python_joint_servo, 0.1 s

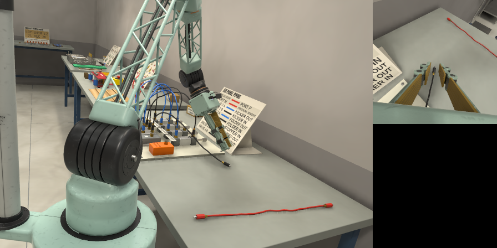R joints 15 36 113 -50 53 140, 605 -371 100, -29 -56 -78, -89 45 1, 30. Torso joints 19. Base. Camera -617 -176 534, 96 -1 -29, 3 -99 13
arm.servo_j([0.265, 0.630, 1.977, -0.873, 0.925, 2.448])
arm.gripper.move(0.030)
torso.move(0.019)
base.move(0.000, 0.000, 0.000)

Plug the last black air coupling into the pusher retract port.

arm.servo_j([0.263, 0.680, 1.983, -0.921, 0.925, 2.550])
